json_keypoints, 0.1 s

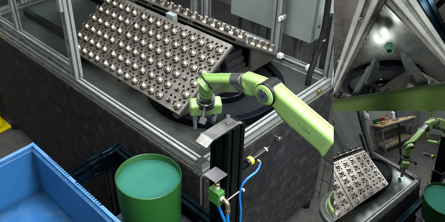R 618 -43 250, 20 -16 -97, 61 79 0, 56. Camera -389 986 1351, 62 -53 -58, -67 -74 -4
{"arm": {"points": [593.1, -24.1, 366.3, 594.4, -73.3, 250.4, 640.8, -12.7, 250.2]}}

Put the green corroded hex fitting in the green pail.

{"arm": {"points": [595.6, -27.0, 354.4, 596.9, -76.2, 238.5, 643.3, -15.5, 238.4]}}
